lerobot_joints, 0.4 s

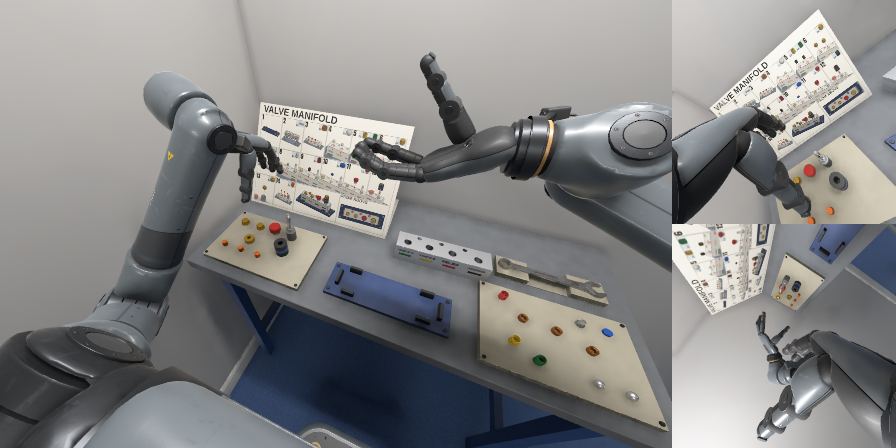R joints 60 63 -47 117 -39 32 -41, 456 80 426, 14 87 47, -13 49 -86, 96, tips 17 -13 122, 29 106 123, 6 107 125, -18 107 121. L joints 15 43 15 132 46 -109 22, 491 356 224, 0 0 -100, -100 0 0, 96, tips 17 13 122, 29 -106 123, 6 -107 125, -18 -107 121. Torso joints 656. Base. Head 22 45. Camera 126 30 549, 66 26 -71, 37 -93 0
{"right_j1.pos": 59.9, "right_j2.pos": 63.1, "right_j3.pos": -47.0, "right_j4.pos": 116.6, "right_j5.pos": -39.1, "right_j6.pos": 31.7, "right_j7.pos": -41.5, "right_grip.pos": 100, "right_thumb_x.pos": 16.9, "right_thumb_y.pos": -12.7, "right_thumb_z.pos": 121.9, "right_index_x.pos": 29.1, "right_index_y.pos": 106.0, "right_index_z.pos": 123.5, "right_middle_x.pos": 5.6, "right_middle_y.pos": 107.0, "right_middle_z.pos": 124.6, "right_ring_x.pos": -18.0, "right_ring_y.pos": 106.9, "right_ring_z.pos": 121.0, "left_j1.pos": 15.5, "left_j2.pos": 42.7, "left_j3.pos": 15.4, "left_j4.pos": 131.9, "left_j5.pos": 45.7, "left_j6.pos": -108.7, "left_j7.pos": 22.1, "left_grip.pos": 100, "left_thumb_x.pos": 16.8, "left_thumb_y.pos": 12.6, "left_thumb_z.pos": 122.0, "left_index_x.pos": 29.1, "left_index_y.pos": -106.0, "left_index_z.pos": 123.5, "left_middle_x.pos": 5.6, "left_middle_y.pos": -106.9, "left_middle_z.pos": 124.6, "left_ring_x.pos": -18.0, "left_ring_y.pos": -107.0, "left_ring_z.pos": 121.0, "t1.pos": 656.0, "forward.pos": 0.0, "left.pos": 0.0, "turn_left.pos": 0.0, "pan.pos": 21.8, "tilt.pos": 45.0}

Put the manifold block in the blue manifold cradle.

{"right_j1.pos": 48.9, "right_j2.pos": 64.3, "right_j3.pos": -47.0, "right_j4.pos": 122.3, "right_j5.pos": -6.3, "right_j6.pos": 0.5, "right_j7.pos": -6.2, "right_grip.pos": 100, "right_thumb_x.pos": 16.8, "right_thumb_y.pos": -12.6, "right_thumb_z.pos": 122.0, "right_index_x.pos": 29.1, "right_index_y.pos": 105.9, "right_index_z.pos": 123.5, "right_middle_x.pos": 5.6, "right_middle_y.pos": 106.9, "right_middle_z.pos": 124.6, "right_ring_x.pos": -18.0, "right_ring_y.pos": 106.8, "right_ring_z.pos": 121.1, "left_j1.pos": 15.6, "left_j2.pos": 42.8, "left_j3.pos": 15.5, "left_j4.pos": 131.9, "left_j5.pos": 45.8, "left_j6.pos": -108.8, "left_j7.pos": 22.2, "left_grip.pos": 100, "left_thumb_x.pos": 16.8, "left_thumb_y.pos": 12.6, "left_thumb_z.pos": 122.0, "left_index_x.pos": 29.1, "left_index_y.pos": -106.0, "left_index_z.pos": 123.5, "left_middle_x.pos": 5.6, "left_middle_y.pos": -106.9, "left_middle_z.pos": 124.6, "left_ring_x.pos": -18.0, "left_ring_y.pos": -107.0, "left_ring_z.pos": 121.0, "t1.pos": 654.6, "forward.pos": 0.1, "left.pos": 0.0, "turn_left.pos": 0.0, "pan.pos": 21.8, "tilt.pos": 45.0}
